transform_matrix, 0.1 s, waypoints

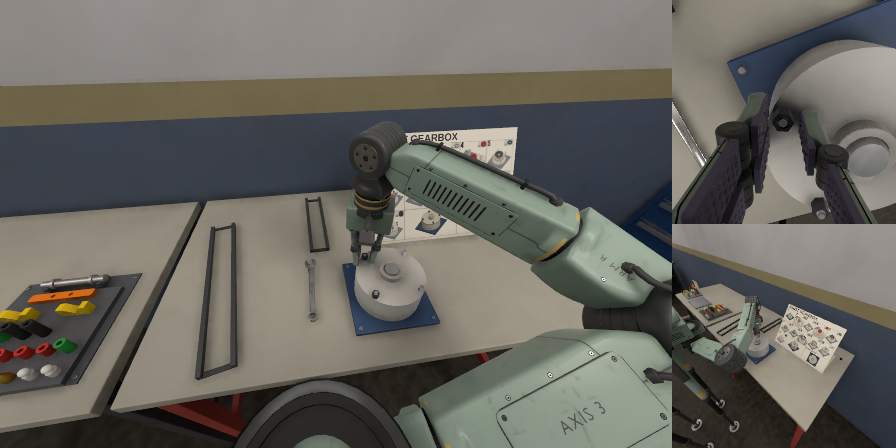R 559 -123 96, 1 -1 -100, -35 -94 0, 21. Base. Head -8 42. Camera 239 -12 489, 73 -10 -67, -14 -99 0
matrix: 0.938 -0.347 0.007 0.559 -0.347 -0.938 -0.008 -0.123 0.010 0.005 -1.000 0.096; gripper: 0.021
base: 0.000 0.000 0.000
head: -0.140 0.735

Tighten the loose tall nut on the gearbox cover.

matrix: 0.808 0.589 0.006 0.559 0.589 -0.808 -0.007 -0.128 0.000 0.009 -1.000 0.097
head: -0.137 0.735
